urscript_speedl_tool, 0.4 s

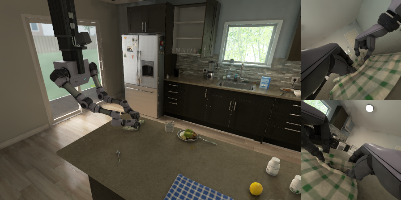R -122 828 1366, 60 78 19, 79 -61 0, 15, tips 15 32 124, 22 62 125, 5 62 125, -11 40 66, -27 38 60. L -140 822 1452, 39 74 -55, -53 66 52, 0, tips 15 -40 125, 21 -52 126, 5 -44 124, -12 -43 56, -28 -40 51. Base. Camera 852, 0 37 93, 100 0 0

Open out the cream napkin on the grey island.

speedl(in_tool([0.000, 0.000, 0.000, 0.00, 0.00, 0.00]), a=5) # right
rq_move(216) # right
set_thumb([0.000, 0.000, 0.000]) # right
set_index([0.000, 0.000, 0.000]) # right
set_middle([0.000, 0.000, 0.000]) # right
set_ring([0.000, 0.000, 0.000]) # right
set_little([0.000, 0.000, 0.000]) # right
speedl(in_tool([0.000, 0.000, 0.000, 0.00, 0.00, 0.00]), a=5) # left
rq_move(254) # left
set_thumb([0.000, 0.000, 0.000]) # left
set_index([0.000, 0.000, 0.000]) # left
set_middle([0.000, 0.000, 0.000]) # left
set_ring([0.000, 0.000, 0.000]) # left
set_little([0.000, 0.000, 0.000]) # left
set_base([0.000, 0.000, 0.000])
